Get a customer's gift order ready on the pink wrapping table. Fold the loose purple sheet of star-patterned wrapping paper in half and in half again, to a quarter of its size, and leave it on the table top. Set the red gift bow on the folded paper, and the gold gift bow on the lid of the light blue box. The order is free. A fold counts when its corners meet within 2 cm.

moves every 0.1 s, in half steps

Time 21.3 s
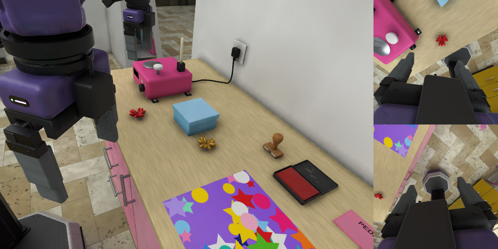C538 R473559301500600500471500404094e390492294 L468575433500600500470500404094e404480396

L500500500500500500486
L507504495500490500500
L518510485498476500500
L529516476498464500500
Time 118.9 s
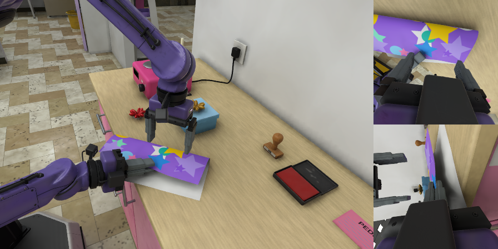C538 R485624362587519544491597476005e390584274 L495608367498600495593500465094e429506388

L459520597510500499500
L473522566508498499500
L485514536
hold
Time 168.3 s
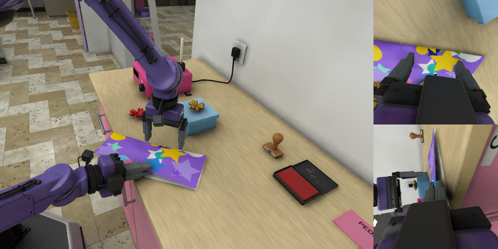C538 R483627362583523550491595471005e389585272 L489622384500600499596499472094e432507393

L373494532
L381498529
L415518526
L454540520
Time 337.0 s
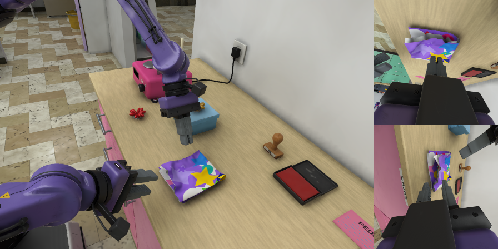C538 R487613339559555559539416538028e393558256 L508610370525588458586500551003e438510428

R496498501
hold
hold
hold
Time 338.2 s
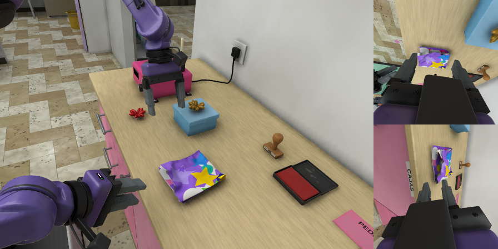C538 R481611330559555559539416538028e386556248 L491596391516595473587499549081e425493434

L411492617524504515500e438456533
L407502618524504515500e444462530
L407512618524504515500e448466521
L410532611524504515500e463476511
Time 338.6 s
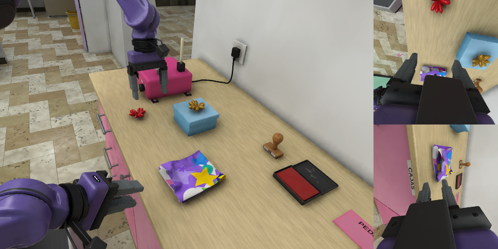C538 R481611328559555559539416538028e385555247 L477597409509598484588500547081e415486439

L418552604524504513500e484490500
R500500500 L428578591524504513500e514506486
L440592577524504513500e537518475
L461576552
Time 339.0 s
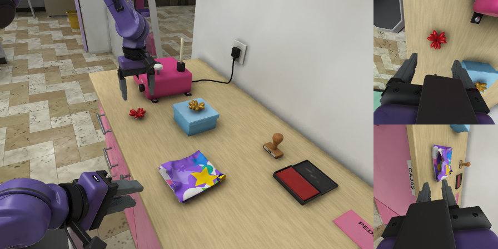C538 R481611328559555559539416538028e385555247 L466609423502600497589500545081e415486438

L480544527
hold
hold
hold
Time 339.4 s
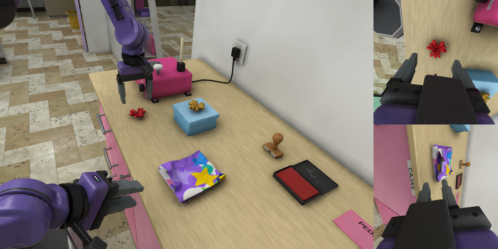C538 R481611328559555559539416538028e385555247 L464612425500600499589500545081e418488437

hold
L501522504500500502494
L501544508500502502500
L499564510
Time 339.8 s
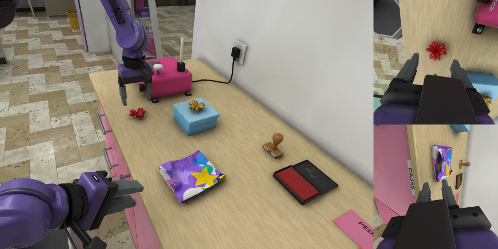C538 R481611328559555559539416538028e385555247 L464616426499600500589501545075e420489436

L501568508
L501570504500502498500
L498566500
L498554500
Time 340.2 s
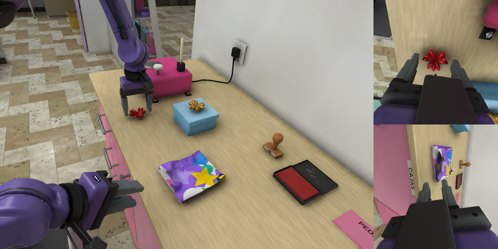C538 R481611328559555559539416538028e385555247 L464627427500600500590501544075e427496435

L498536500
L500518500
L500508500
hold
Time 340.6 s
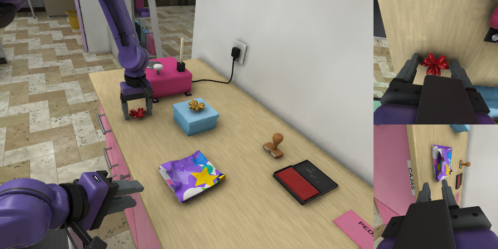C538 R481611328559555559539416538028e385555247 L464631427500600499590500544075e430499434

hold
hold
L500498500500500500497
L500498500500500500496
hold
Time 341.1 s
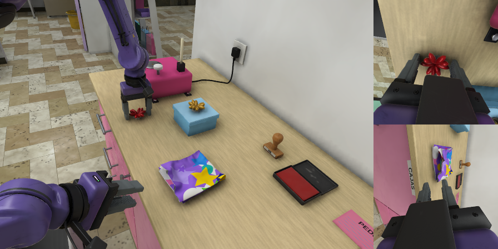C538 R481611328559555559539416538028e385555247 L464631427500600499590500544071e430499434

L500500498500500500497
hold
L502500500500500500497
hold
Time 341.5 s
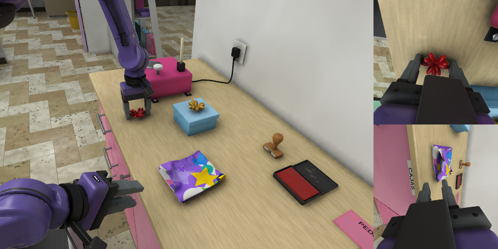C538 R481611328559555559539416538028e385555247 L464631427500600499590500544065e430499434

L500500500500500500497
hold
L498500500500500500497
hold
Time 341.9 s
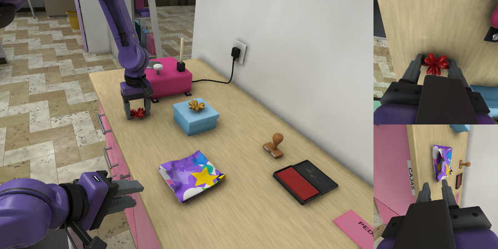C538 R481611328559555559539416538028e385555247 L464631427500600499590500544060e430499434

L500498500
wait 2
L500468500500500500497e481480509
L500438500500500500496e460458516
L500410500500500500509e442442518
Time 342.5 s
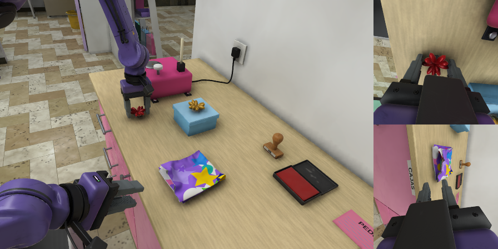C538 R481611328559555559539416538028e385555247 L464627427500600499590500544057e428497435

L498406500500500500497e438444517
L498430500500500500509
L500462500
L500488500
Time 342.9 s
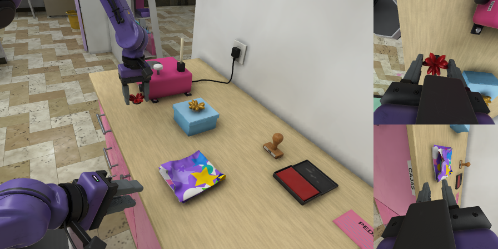C538 R480611328559555559539416538028e385555247 L464614427500600499590500544056e419489437

L502498500500500500509
hold
L500498500500500500500
hold
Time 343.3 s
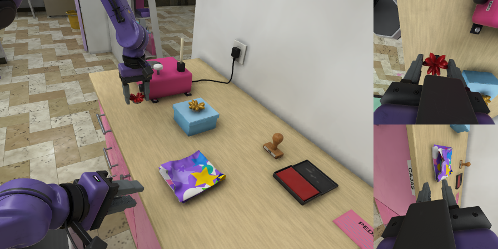C538 R481611328559555559539416538028e385555247 L464614427500600499590500544056e419489437

hold
hold
L519498463500500500509
L538494426
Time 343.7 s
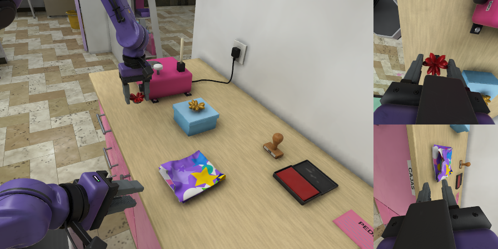C538 R481611329559555559539416538028e385555247 L465614426500600499590500544056e419489437

L554490392
L560490379e535518431
L560488377500500500500e535522433
L560488379e533526435
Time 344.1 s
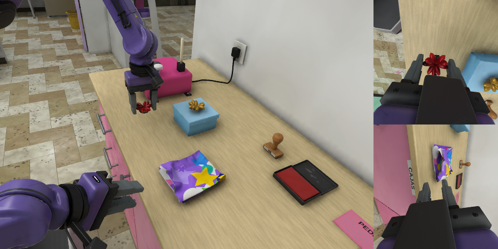C538 R481611328559555559539416538028e385555247 L474613408500600500590500544055e425492426

L560488381
L560488381500500500509
L562488378e524536414
L562488378e522540414
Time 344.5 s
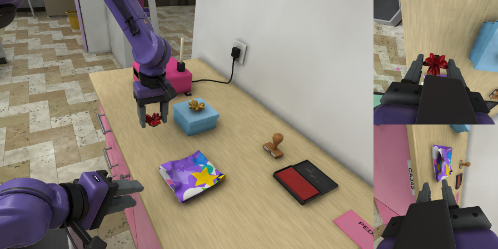C538 R481611329559555559539416538028e385555247 L484611389499600501590500544055e430496414

L562490378e520546414
L560490381e516554413
L560494381e517564417
L559506385
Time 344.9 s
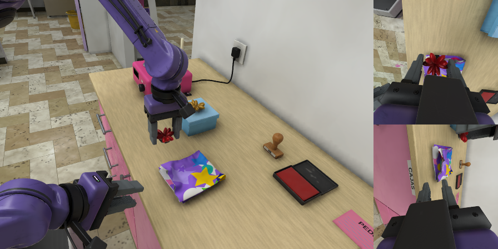C538 R481611328559555559539416538028e385555247 L494609370499600501590500544054e433505400

L547538405
L533570433500500498509
L517574465
L508560487
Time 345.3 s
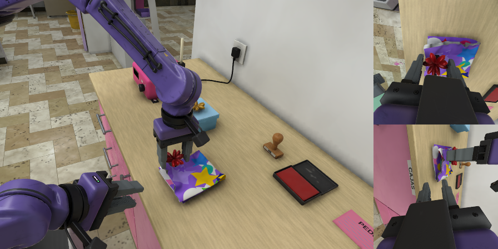C538 R481611328559555559539416538028e385555247 L500617357499600501590500544054e437519391

L504540499
L500530502
L500528502
L500528502
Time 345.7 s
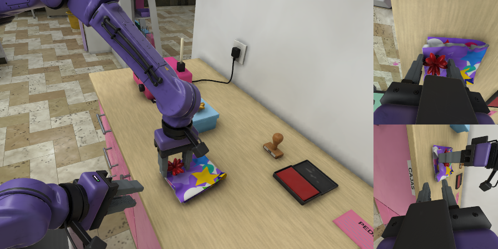C538 R481611328559555559539416538028e385555247 L500623357500600500590500544054e438523390

L500528502
L500526502
L498520500
L500510500500500500509
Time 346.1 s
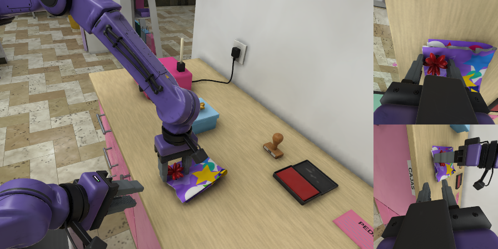C538 R481611328559555559539416538028e385555247 L501627357500600500590500544054e438526389

hold
hold
hold
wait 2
L498496500498500500500
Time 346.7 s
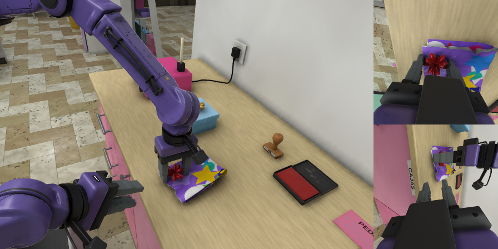C538 R481611328559555559539416538028e385555247 L501628357500600501590500544053e438527389

L498492500
L498490502
L501490506
L501494508
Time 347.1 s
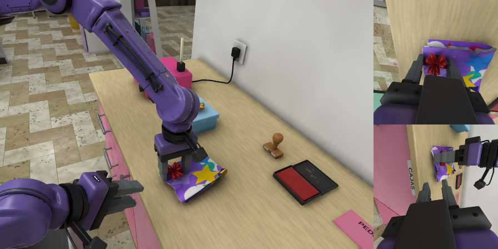C538 R481611328559555559539416538028e385555247 L500626357500600500590500544053e438525390

L501498510
L502502512
L502502512
L501504508
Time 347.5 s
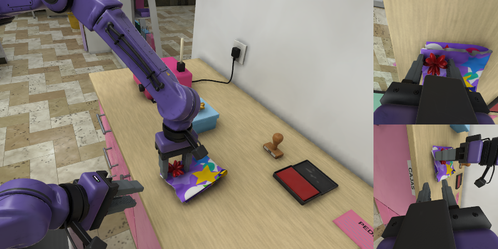C538 R481611328559555559539416538028e385555247 L501626359500600500590500544053e439525391

L501506504
hold
hold
hold
hold
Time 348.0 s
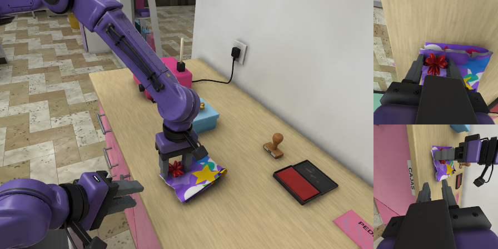C538 R481611328559555559539416538028e385555247 L501627359500600500590500544053e439525391

L500502500500500500519
hold
L500500500
L500494500
